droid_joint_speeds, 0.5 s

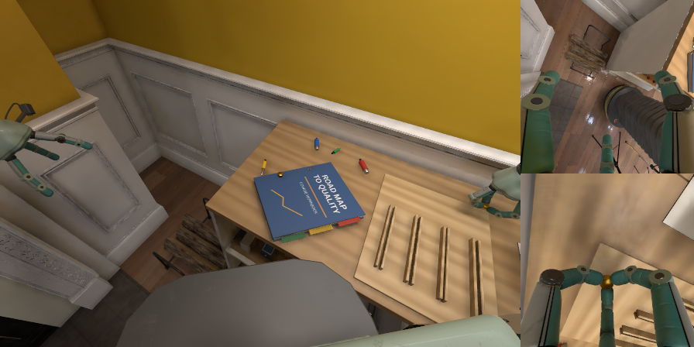R joints 20 75 -15 62 109 -106 -125, 348 -705 41, 0 0 -100, -71 70 0, 13, tips 0 -15 132, 13 7 132, -12 7 132. L joints 85 56 -79 54 -106 107 -107, 576 447 167, 11 -40 -91, 29 -86 42, 142, tips 0 82 147, 71 -41 147, -71 -41 147. Torso joints 356. Base. Head -9 49. Camera 102 -12 587, 65 -10 -75, -15 -99 0

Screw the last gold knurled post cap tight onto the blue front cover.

[0.00, -0.01, -0.03, 0.31, 0.03, -0.07, -0.05, 1.00, 0.000, 0.000, 0.000, 0.000, 0.000, 0.000, 0.000, 0.000, 0.000, 0.00, 0.00, 0.00, 0.00, 0.00, 0.00, 0.00, 0.00, 0.000, 0.000, 0.000, 0.000, 0.000, 0.000, 0.000, 0.000, 0.000, 0.000, 0.000, 0.000, 0.000, 0.00, 0.00]
